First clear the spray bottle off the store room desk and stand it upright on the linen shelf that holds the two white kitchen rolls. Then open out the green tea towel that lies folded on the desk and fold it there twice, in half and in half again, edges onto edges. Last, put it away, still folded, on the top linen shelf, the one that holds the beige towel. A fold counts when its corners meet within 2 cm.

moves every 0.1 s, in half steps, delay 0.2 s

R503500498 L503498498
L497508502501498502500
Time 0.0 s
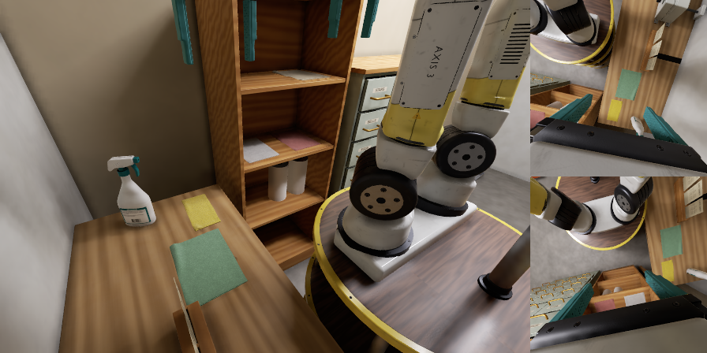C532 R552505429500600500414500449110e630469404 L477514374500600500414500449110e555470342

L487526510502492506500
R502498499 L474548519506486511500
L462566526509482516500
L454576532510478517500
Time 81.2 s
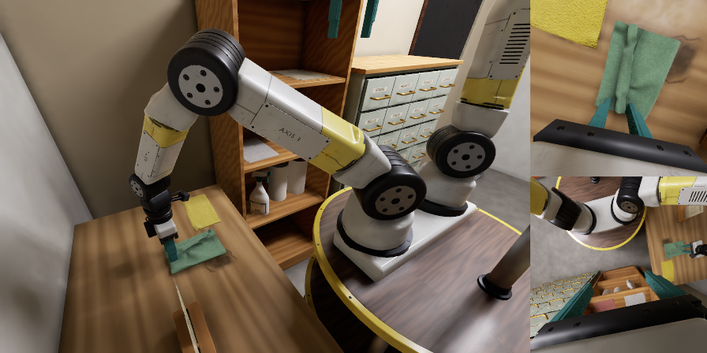C532 R552505429500600500414500449110e631469404 L427651375500600499558499418036e477515350

L500466513
L519456523
L547452533500502500500
L573460538
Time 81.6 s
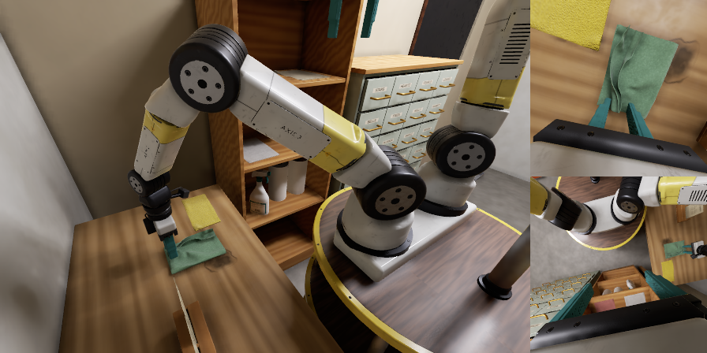C532 R552505429500600500414500449110e631469404 L427646377500600499558499418036e480510351

L589472539
L593480535501502502500
L590484528e537462517
L573488521
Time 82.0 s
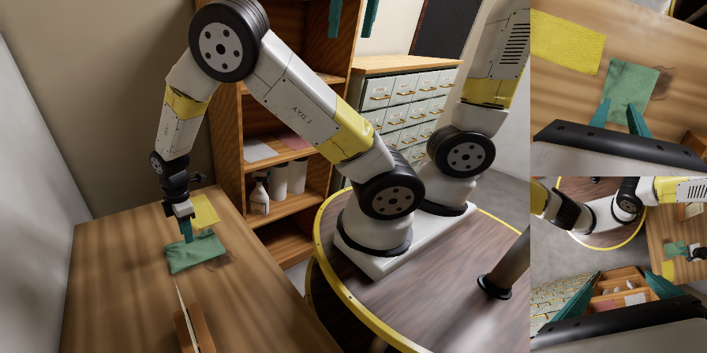C532 R552505429500600500414500449110e630469404 L443639385500600499557500418036e490499357

L548490514
L524494509
hold
hold
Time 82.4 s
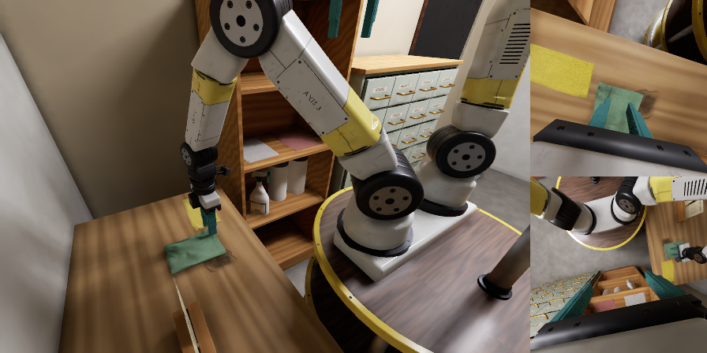C532 R552505429500600500414500449110e630469404 L457637390499600500556500417036e495494359

hold
L505516496500502497494
L508534494500504497500
L508544494
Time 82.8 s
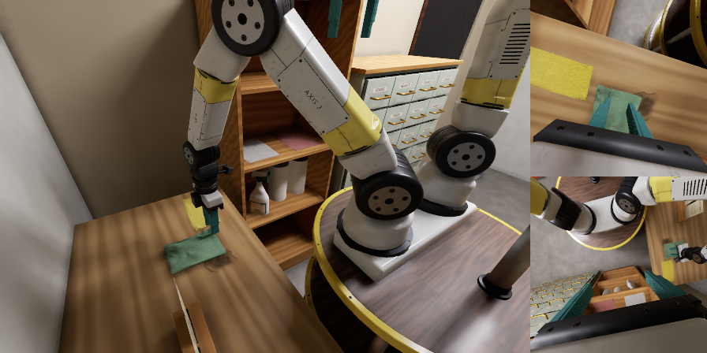C532 R552505429500600500414500449110e630469404 L457637390500600500556500417036e493495359

L508546497
L504540502
L499532506500500503494
L490518517
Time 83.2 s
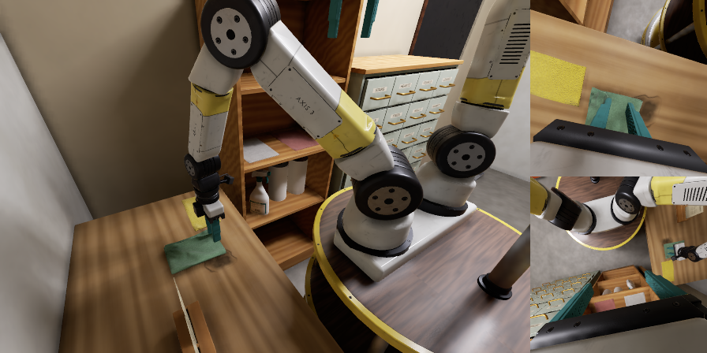C532 R552505429500600500414500449110e631469404 L458647389501600500555499416030e488501363

L483506527500500500494
L483500530
L483500530500500500494
L482498533
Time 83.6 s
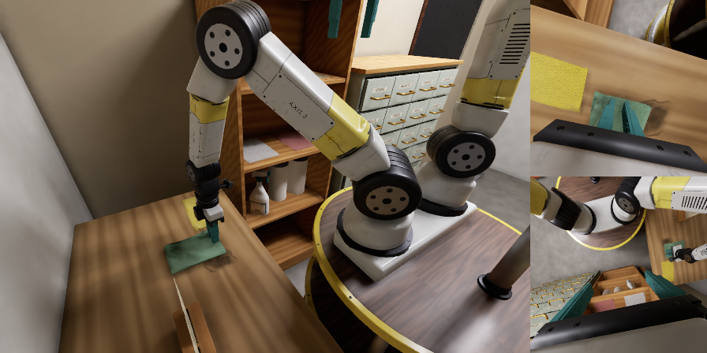C532 R552505429500600500414500449110e631469404 L455651393501600500555499416017e485505367

L484498529501500502496e492514509
L487494522
L490484513500500500497
L488460497
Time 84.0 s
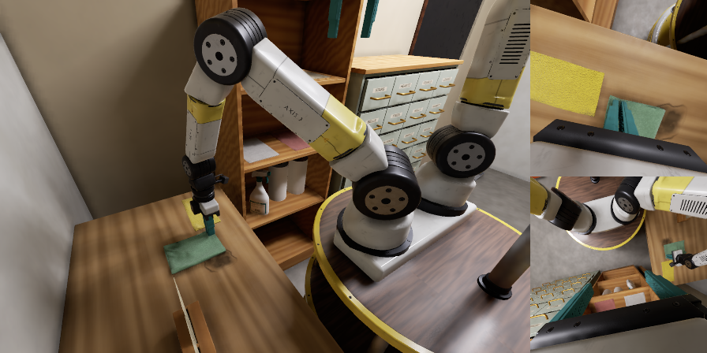C532 R552505429500600500414500449110e631469404 L451651400501600500555500416005e484507369

L479440475500500500516
L468438449
L459448428500500500532
L454462417
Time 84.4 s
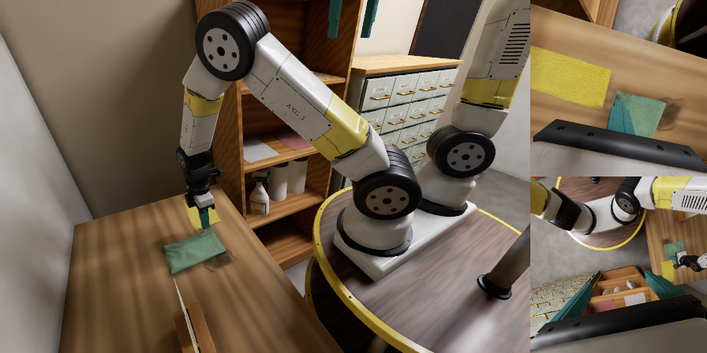C532 R552505429500600500414500449110e631469404 L447642397501600500555499416000e487502362

L455472416e500498443
L463480426e499502451
L473488440e499504466
L488494467
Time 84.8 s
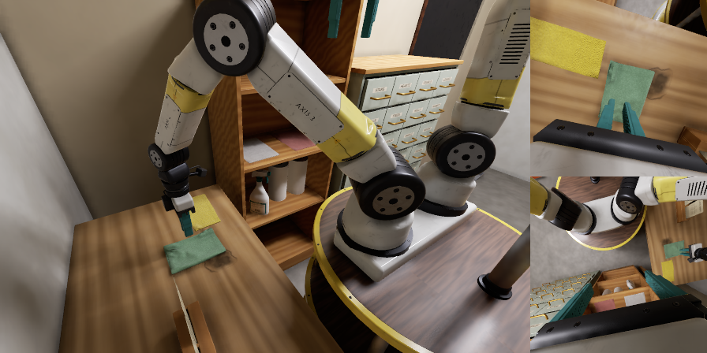C532 R552505429500600500414500449110e631469404 L437634380501600500555499416032e488501350

hold
hold
hold
L488526497500500503494
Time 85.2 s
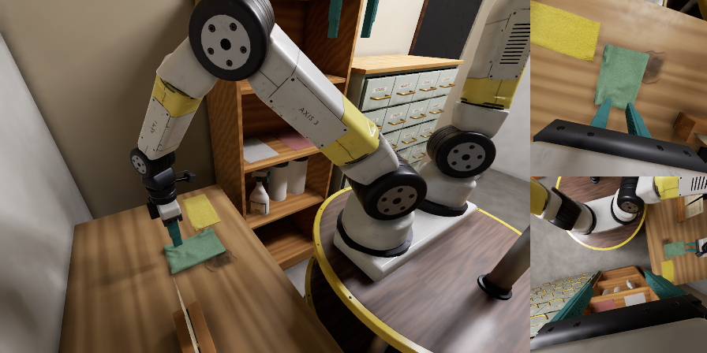C532 R552505429500600500414500449110e631469404 L434633374501600500555499416032e488501347

L472552493500498503500
L469562495501498502500
L474556499
L483544500500500503494
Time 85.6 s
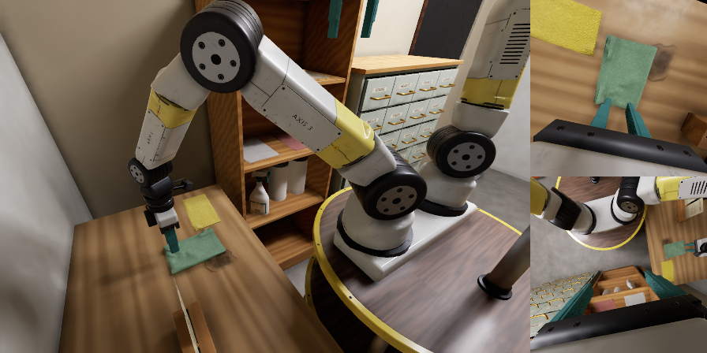C532 R552505429500600500414500449110e630469404 L429643373500600500556500417026e482508348

L488530507
L489516518500500500494
L483506525
L483504527501500502495
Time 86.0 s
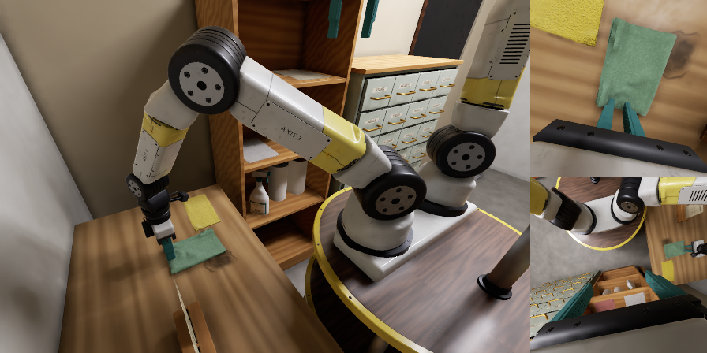C532 R552505429500600500414500449110e631469404 L425650375500600500556500417014e477515351

L483502525
L489504518500500500497
L496506511
L499504506
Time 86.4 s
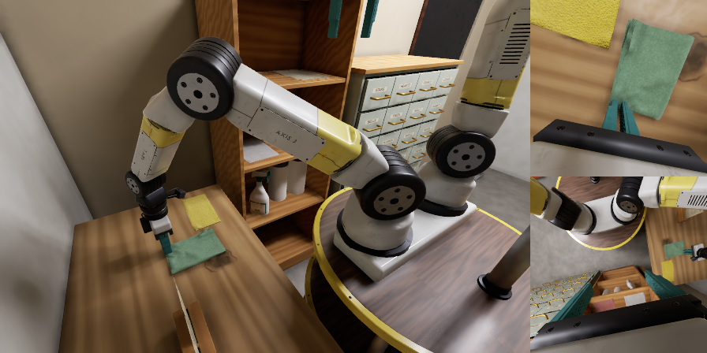C532 R552505429500600500414500449110e631469404 L421652380500600500556500417000e475518354

L502494503e499502496
L512470506
L525448514
L550452530
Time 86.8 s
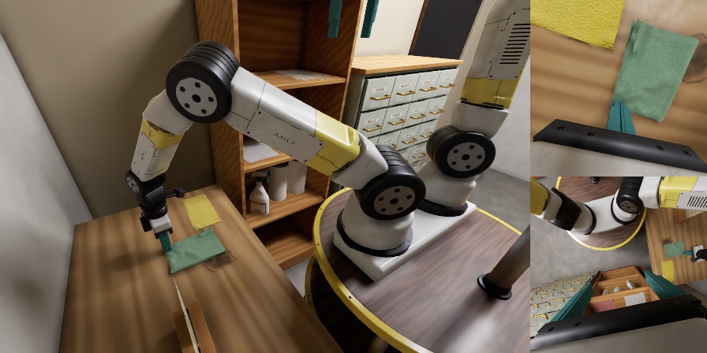C532 R552505429500600500414500449110e631469404 L422650382500600500556500417000e476517354

L574472547
L586490553
L588502552
L580514548e514486539
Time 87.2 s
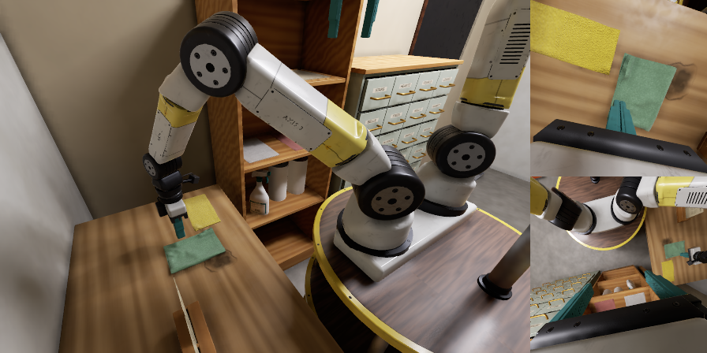C532 R552505429500600500414500449110e631469404 L436643391499600500555500417000e483507360

L568524542e506500538
L543532525e495512534
L521534512e489520526
L508528504e486520515
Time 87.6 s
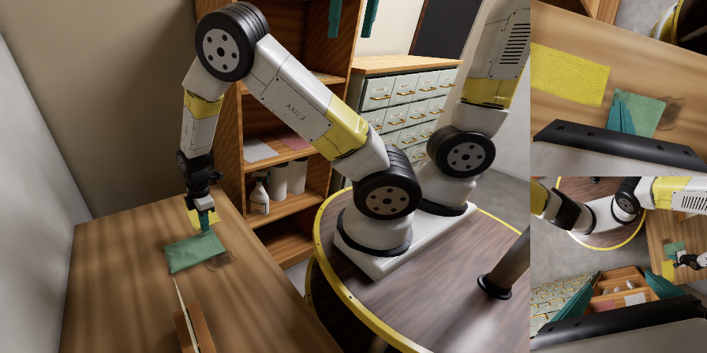C532 R552505429500600500414500449110e630469404 L450649400499600500556500417000e485506368

L502514503e492514509
L501504502e496506505
L503496500
L502472493
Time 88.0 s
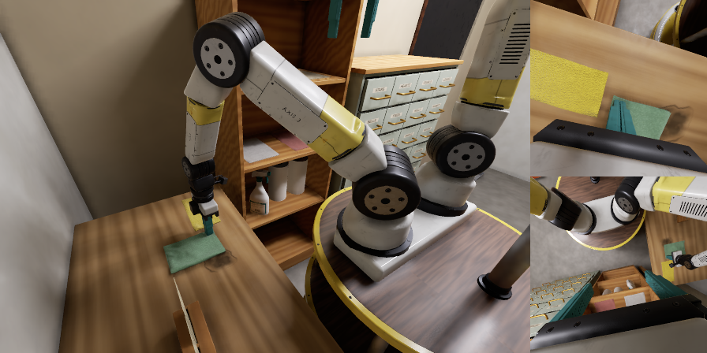C532 R552505429500600500414500449110e631469404 L451653400500600500556500417000e483508370

L501446482500500500516
L499438451500502500500
L495442422500504500532
L499456404500504500500e525468427
